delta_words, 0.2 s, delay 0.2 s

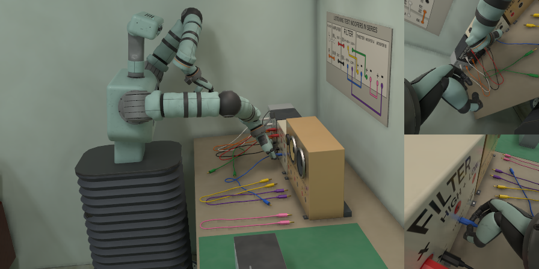R 243 720 1717, 51 80 31, -3 38 -93, 1, tips 13 29 90, 16 48 91, 5 37 53. L -37 488 1795, -21 96 20, -94 -15 -31, 11, tips 14 -22 90, 15 -56 92, 6 -36 62. Base. Camera 1562, -3 33 94, 100 9 0

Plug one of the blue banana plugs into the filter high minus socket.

R right 9 down 1 tipaway 0 close 1t505519488i504482487m500500500 L right 1 tipaway 0 open 1t500501500m500500500 B500500500
